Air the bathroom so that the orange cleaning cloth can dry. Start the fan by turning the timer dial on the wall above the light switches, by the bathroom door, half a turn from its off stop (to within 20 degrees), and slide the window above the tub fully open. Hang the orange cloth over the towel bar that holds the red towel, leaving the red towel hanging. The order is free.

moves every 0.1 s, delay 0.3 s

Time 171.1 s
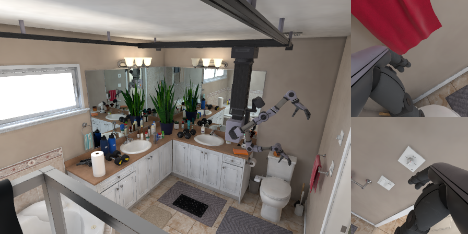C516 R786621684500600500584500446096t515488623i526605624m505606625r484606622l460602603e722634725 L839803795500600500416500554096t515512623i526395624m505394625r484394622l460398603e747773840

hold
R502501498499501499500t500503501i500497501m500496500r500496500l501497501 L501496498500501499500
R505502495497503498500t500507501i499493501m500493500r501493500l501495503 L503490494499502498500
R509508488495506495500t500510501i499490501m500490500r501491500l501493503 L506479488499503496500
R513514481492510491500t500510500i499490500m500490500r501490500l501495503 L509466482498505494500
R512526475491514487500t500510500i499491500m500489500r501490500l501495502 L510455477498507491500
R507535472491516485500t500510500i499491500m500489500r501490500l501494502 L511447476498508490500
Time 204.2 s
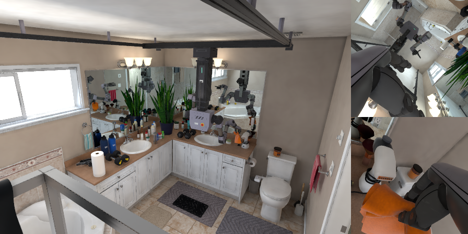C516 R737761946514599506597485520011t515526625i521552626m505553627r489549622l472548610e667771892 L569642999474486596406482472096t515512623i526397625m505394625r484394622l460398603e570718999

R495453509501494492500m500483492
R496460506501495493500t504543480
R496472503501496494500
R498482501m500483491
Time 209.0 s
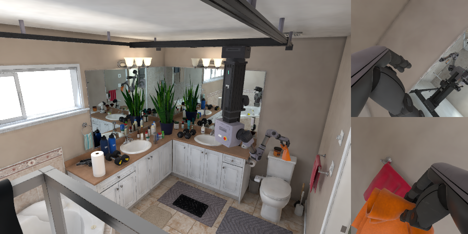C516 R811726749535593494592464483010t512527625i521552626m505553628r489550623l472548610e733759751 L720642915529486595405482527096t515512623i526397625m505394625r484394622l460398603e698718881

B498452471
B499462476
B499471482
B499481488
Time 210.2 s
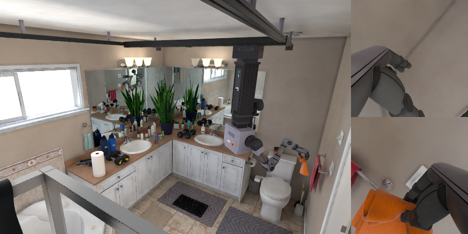C516 R819726685533593487588464467010t511527625i521552626m505553628r489549623l472548610e743759701 L757642864545486588411482542096t515512623i526397625m505394625r484394622l460398603e730718834

hold
hold
hold
hold
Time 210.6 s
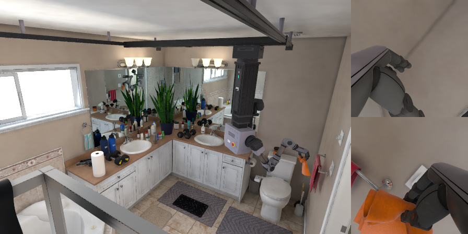C516 R819726685533593487588464467010t511527625i521552626m505553628r489549623l472548610e743759701 L758642864545486588411482542096t515512623i526397625m505394625r484394622l460398603e731718834

hold
hold
hold
hold
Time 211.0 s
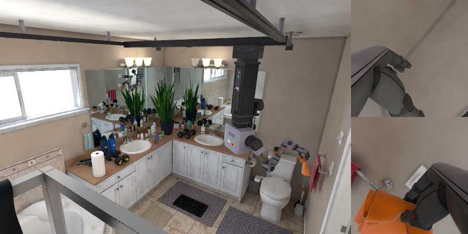C516 R819726685533593487588464467010t511527625i521552626m505553628r489549623l472548610e743759701 L758642864545486588411482543096t515512623i526397625m505394625r484394622l460398603e731718834

hold
hold
hold
hold
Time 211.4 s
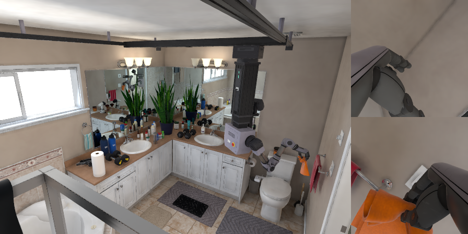C516 R819726685533593487588464467010t511527625i521552626m505553628r489549623l472548610e743759701 L758642864545486588411482543096t515512623i526397625m505394625r484394622l460398603e731718834

hold
hold
hold
R508496503500501500500
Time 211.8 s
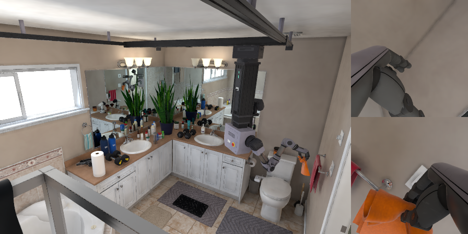C516 R819726685533593487588464467010t511527625i521552626m505553628r489549623l472548610e743759701 L758642864545486588411482543096t515512623i526397625m505394625r484394622l460398603e731718834

R518492508500503499500
R530487513500504499500
R538483517500505499500
R546481518499507498500
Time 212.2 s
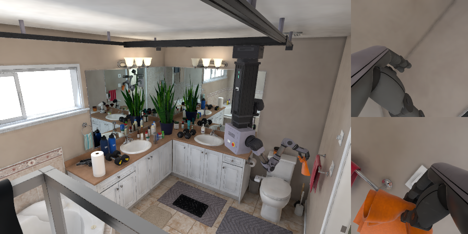C516 R820726685533593487587464467010t511527625i521552626m505553628r489549623l472548610e744759701 L758642864545486588411482542096t515512623i526397625m505394625r484394622l460398603e731718834

R548483518499508498500
R552487516499509497500
R553490514499510497500
R554494511498511496500
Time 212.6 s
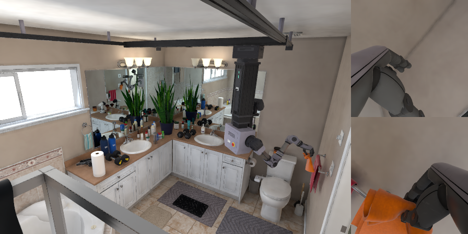C516 R835719691533593484584463461010t510527625i521551626m505553628r489549623l472548610e753749707 L758642864545486588411482542096t515512623i526397625m505394625r484394622l460398603e731718834

R553496509498511496500
R552500507498511496500t510545480
R547502506498510495500
R535514505498507496500
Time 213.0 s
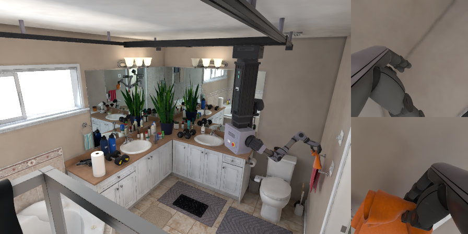C516 R857715697533592478577460450010t509527624i521551626m505553628r489550623l472548610e763734711 L758642864545486588411482542096t515512623i526397625m505394625r484394622l460398603e731718834

R520528504498503496500
R507538502
R500539501499500498500
R498538501499499498500
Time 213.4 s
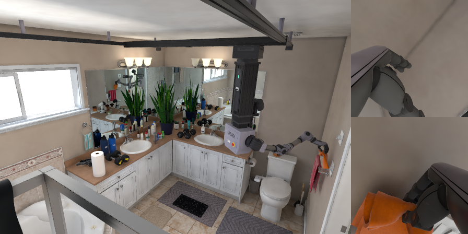C516 R877716700533590470567456441010t508527624i521550626m505554628r489550623l472548610e771717711 L758642864545486588411482542096t515512623i526397625m505394625r484394622l460398603e731718834

R498537501499499498500
R497537501499499498500
R496537502498498498500
R490531504497497496500
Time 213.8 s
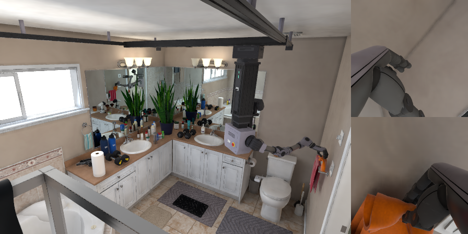C516 R878732700536588469566453442010t508527624i521550626m505554628r489550623l472548610e769724711 L758642864545486588411482543096t515512623i526397625m505394625r484394622l460398603e731718834

R485520506496496494500
R482512508496495494500
R481508508495495494500
R482508507495495494500
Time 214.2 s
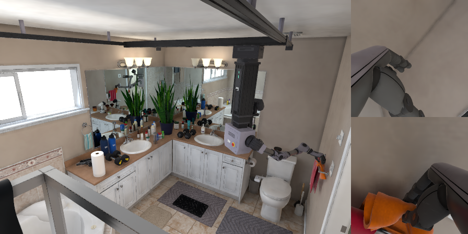C516 R876747701539586468566449445010t508527624i521551626m505554628r489550623l472548610e763734710 L758642864545486588411482542096t515512623i526397625m505394625r484394622l460398603e731718834

R483511506496495494500
R484515506496495494500
R485520505495495493500
R487522505496496493500
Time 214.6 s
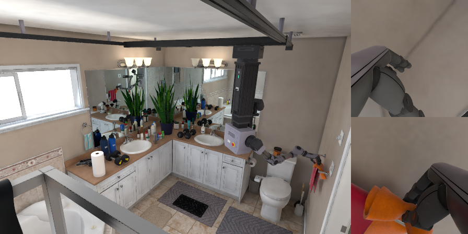C516 R868751705549580466565440453010t509527624i521551626m505554628r489550623l472548610e753747710 L758642864545486588411482543096t515512623i526397625m505394625r484394622l460398603e731718834

R489520503497497494500
R494513502498498497500
R497506501
hold
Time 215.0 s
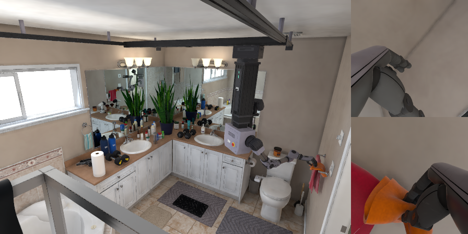C516 R863758707558573465562432461010t510528624i521551626m505554629r489550623l472548610e744757708 L758642864545486588411482542096t515512623i526397625m505394625r484394622l460398603e731718834

R500500500
hold
hold
hold
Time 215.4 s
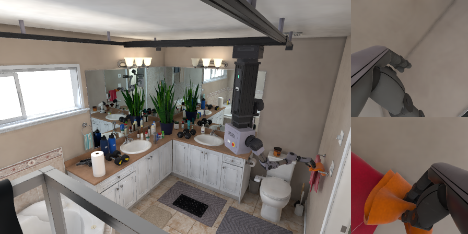C516 R861761707561571464561430463010t510528624i521551626m505554629r489550623l472548610e741759708 L758642864545486588411482542096t515512623i526397625m505394625r484394622l460398603e731718834

R500500499
hold
hold
hold
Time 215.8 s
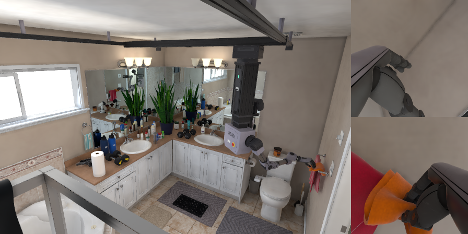C516 R861761707560571464561430463010t510528624i521551626m505554629r489550623l472548610e741759707 L758642864545486588411482543096t515512623i526397625m505394625r484394622l460398603e731718834

hold
hold
hold
hold
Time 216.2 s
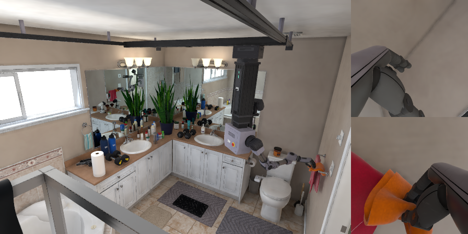C516 R861761707560571464561430463010t510528624i521551626m505554629r489550623l472548610e741759707 L758642864545486588411482543096t515512623i526397625m505394625r484394622l460398603e731718834

hold
hold
hold
R498499501t509540483i498480490m500486491r500496497l499503500
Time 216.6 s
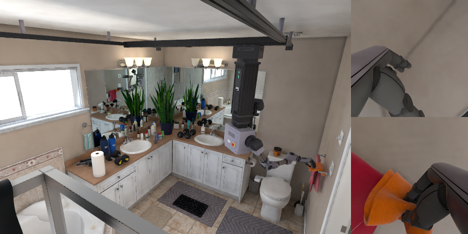C516 R861761707560571464561430463010t510528624i521551626m505554629r489550623l472548610e741759707 L758642864545486588411482542096t515512623i526397625m505394625r484394622l460398603e731718834

R496499502t507518494i500500498m500505498r499511500l497515502
R495499503t505491500i502523501m500519498r497530501l495526502
R495499503t505480500i502526499m500524497r497530499l494527500
R495498503t504477500i503526497m500519497r498521498
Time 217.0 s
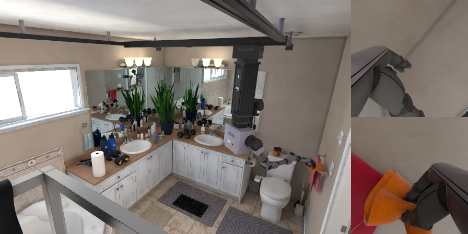C516 R861761707560571464561430463010t510528624i521552626m505555629r489551623l472549610e741759707 L758642864545486588411482543096t515512623i526397625m505394625r484394622l460398603e731718834

R495498503i501515498m500514498
R495499503t500496500i501505500m500506500r500502499l499506499
R495498503500499500500t500501500m500502500
R492494499500497500500
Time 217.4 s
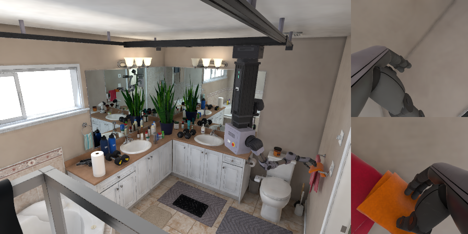C516 R859761708561571464561430464052t515512624i523579626m505579626r486582622l465579611e739760708 L758642864545486588411482542096t515512623i526397625m505394625r484394622l460398603e731718834

R487488494501493502500i500499500m500499500
R480480488501489504500
R474473483502486505500
R469468480502484505500
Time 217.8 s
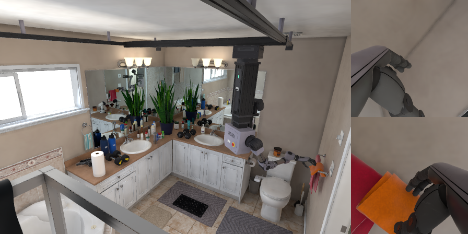C516 R856759709561571466562430465061t515508624i524585626m505585625r486584622l464584610e736761709 L758642864545486588411482543096t515512623i526397625m505394625r484394622l460398603e731718834

R470463481501483504500
R483454491495485498500
R498445502489488491500
R504440508486490488500
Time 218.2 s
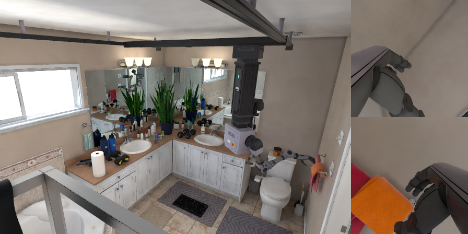C516 R846749703562576480572435476060t515509624i524584625m505584625r486584622l464584610e728766706 L758642864545486588411482543096t515512623i526397625m505394625r484394622l460398603e731718834

R502437509485490487500
R500439503484492488500
R499439495482493488500
R499442484480495489500
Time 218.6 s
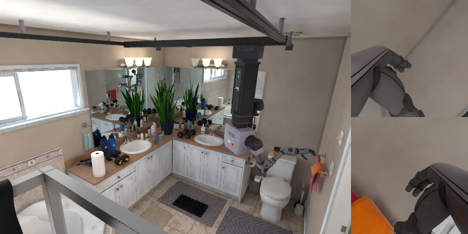C516 R842727703572567483568427499060t515509624i524584625m505584625r486584622l464584610e731765707 L758642864545486588411482542096t515512623i526397625m505394625r484394622l460398603e731718834

R499444474477496490500
R498447468474498491500
R496449464472499493500
R494453461470500495500
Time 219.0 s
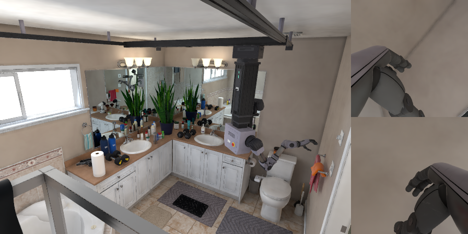C516 R843700700584549476554420526060t515509624i524584625m505584625r486584622l464584610e741759706 L758642864545486588411482543096t515512623i526397625m505394625r484394622l460398603e731718834

R492454457469501497500
R489458456468503499500
R486459455467504501500
R484466460471504503500
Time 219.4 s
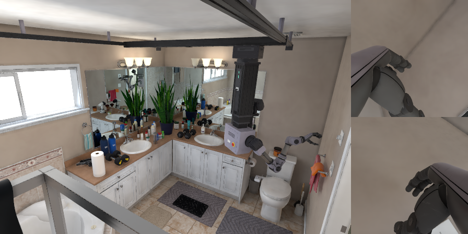C516 R841678685589527463545432558060t515509624i524584625m505584625r486584622l464584610e754752686 L758642864545486588411482543096t515512623i526397625m505394625r484394622l460398603e731718834

R484471463474504504500
R488482474482504504500
R492489484489503503500
R496495493495501501500
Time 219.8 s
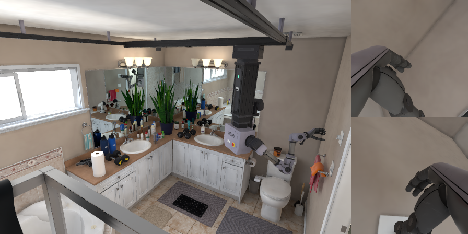C516 R836660666587507450549465580060t515509624i524584625m505584625r486584622l464584610e762739658 L758642864545486588411482543096t515512623i526397625m505394625r484394622l460398603e730718834

hold
hold
hold
hold
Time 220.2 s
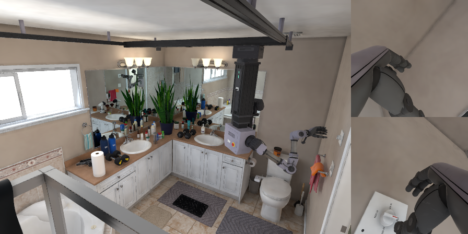C516 R832654658584500446553483583060t515509624i524584625m505584625r486584622l464584610e761731646 L758642864545486588411482543096t515512623i526397625m505394625r484394622l460398603e731718834

R508500495
R518500488
R527499482
R531499480
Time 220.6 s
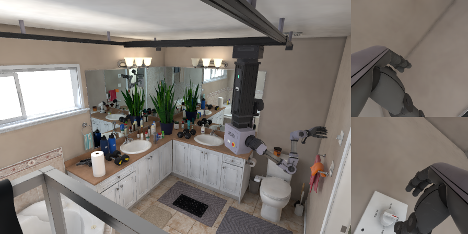C516 R832654658584500446553483583060t515509624i524584625m505584625r486584622l464584610e761732646 L758642864545486588411482543096t515512623i526397625m505394625r484394622l460398603e731718834

R529499482
R524500485
R516500489
R512500492
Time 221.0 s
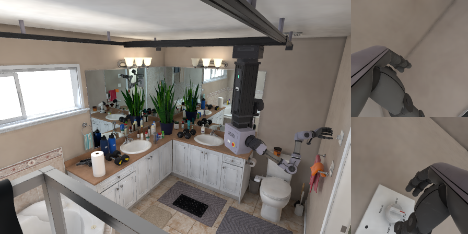C516 R842654652584500446553483583060t515509624i524584625m505584625r486584622l464584610e761729642 L758642864545486588411482543096t515512623i526397625m505394625r484394622l460398603e731718834

R507500495
hold
hold
hold
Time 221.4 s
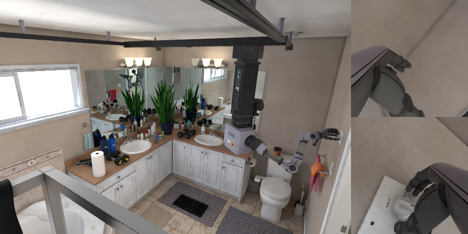C516 R850654647584500446553483583060t515509624i524584625m505584625r486584622l464584610e761727641 L758642864545486588411482543096t515512623i526397625m505394625r484394622l460398603e731718834

hold
hold
R500500501
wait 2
R499500500
hold
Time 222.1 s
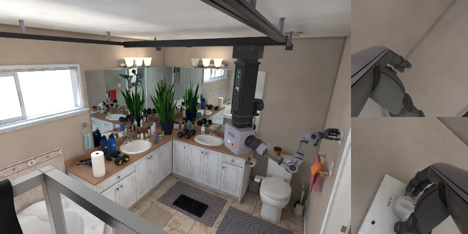C516 R851654646584500446553483583060t515509624i524584625m505584625r486584622l464584610e762727642 L758642864545486588411482543096t515512623i526397625m505394625r484394622l460398603e731718834

Rt500503500i500498500m500498500r500498500
Rt500506500i500495500m500495500r500495500l501496500
Rt499509500i499492500m500492500r501492500l501493500
Rt499511500i499490500m500490500r501490500l502491500
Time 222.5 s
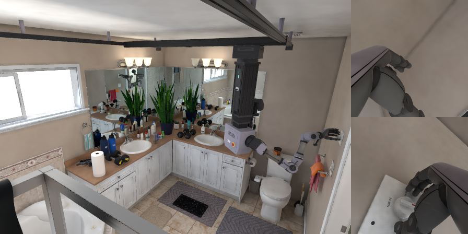C516 R851654647584500446553483583060t515509624i524584625m505584625r486584622l464584610e762727642 L758642864545486588411482543096t515512623i526397625m505394625r484394622l460398603e731718834

Rt500511500i499489500m500489500r501489500l502491499
Rt500509500i500495500m500495500r500495500l502491500
Rt500502500i500495500m500495500r500495500l501497500
Rt501504499i500496499m500499499r501494500l501496500
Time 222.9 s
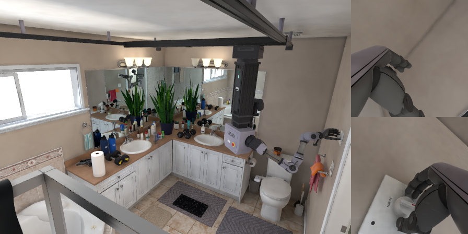C516 R851654647584500446553483583043t515518624i523576626m505576625r487576622l466577610e762727642 L758642864545486588411482543096t515512623i526397625m505394625r484394622l460398603e731718834

Rt502519495i499489497m500495498l501496500
Rt503532488i499483494m500492497
Rt504535486i499481494m500491497
Rt504534487i498480494m500490497l500498500
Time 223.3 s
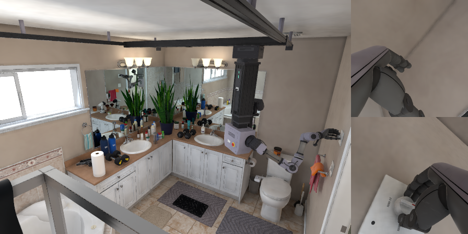C516 R850654647584500446553483583031t515523624i522569626m505569625r487567622l467570610e762727642 L758642864545486588411482542096t515512623i526397625m505394625r484394622l460398603e731718834

Rt504532488r500498500l501497500
Rt504530489i498481494m500491497
Rt503526492i499484496m500492498l500499500
Rt502521494i499487497m500494499
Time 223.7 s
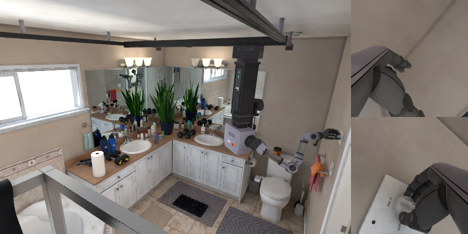C516 R850654646584500446553482583027t515526624i522568625m505568625r488564622l468564610e761727641 L758642864545486588411482543096t515512623i526397625m505394625r484394622l460398603e731718834

Rt502517495i499489497
Rt502514497i499491498m500496499
R501500500501500499500t502511498i499492498m500497499
R501500500506500496500t501511498i499493498
R501500500512500493500
R501500500520500488500t502514497i499492498
R501500499526500483500t503516496
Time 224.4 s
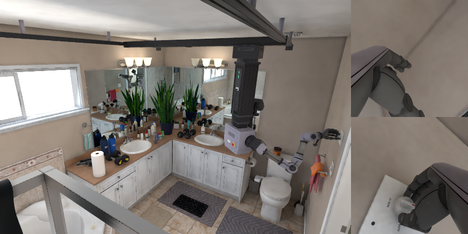C516 R850654647584500446552481583029t515524624i522568625m505568625r488562622l469563610e761727641 L758642864545486588411482542096t515512623i526397625m505394625r484394622l460398603e731718834

R501500499529500481500t503517496i499491498m500496499
R501500499530501480500
R501500500530501480500t502517496
R501500500530500480500i499490497
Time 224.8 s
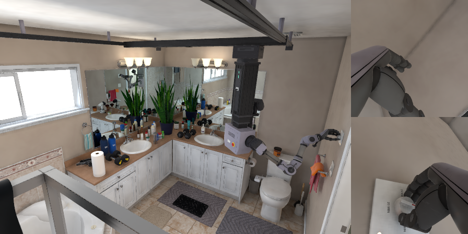C516 R850654646584501447546447572028t514524624i522568625m505568625r488562622l469563610e758732641 L758642864545486588411482543096t515512623i526397625m505394625r484394622l460398603e731718834

R501500500529500481500t502516496
R501500500529500480500
R501500500530501480500
R501500500530501480500
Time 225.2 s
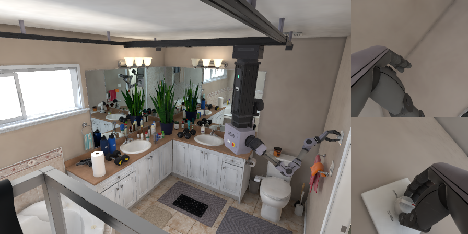C516 R850654646585501447526412539028t515525624i522568625m505568625r488562622l469563610e757739647 L758642864545486588411482542096t515512623i526397625m505394625r484394622l460398603e731718834

R501500500530500481500
R501500500530500480500
R501500500530500480500
R501500500530500481500t503517496m500494498
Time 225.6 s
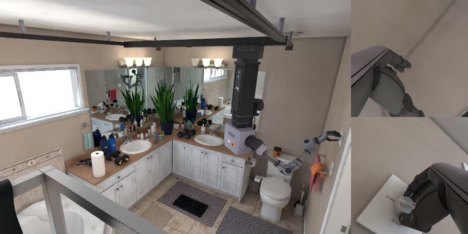C516 R850654646584500446499400498028t514525624i522568625m505568625r488562622l469563610e760740655 L758642864545486588411482542096t515512623i526397625m505394625r484394622l460398603e731718834

R501500500531500481500
R501500500531501481500
R501500500530501481500
R501499500530500481500
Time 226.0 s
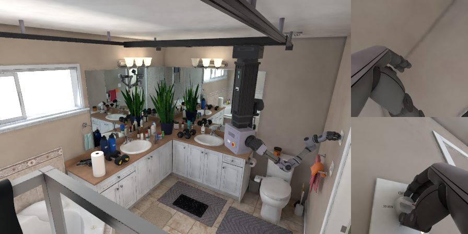C516 R850654647585500447473414456028t514525624i522568625m505568625r488562622l469563610e765738667 L758642864545486588411482542096t515512623i526397625m505394625r484394622l460398603e731718834

R501499500530500481500
R501499500530500481500
R501499500530500481500
R501500500531500481500
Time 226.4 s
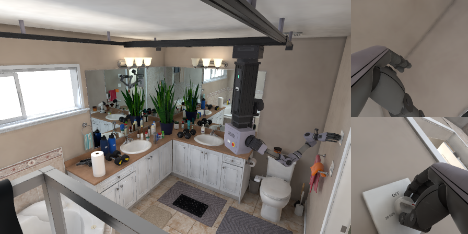C516 R850654647585500447453452426028t514525624i522568625m505568625r488562622l469563610e771731679 L758642864545486588411482542096t515512623i526397625m505394625r484394622l460398603e731718834

R501500500531501481500
R501499500530500482500
R501499500523500486500
R501500500517500490500
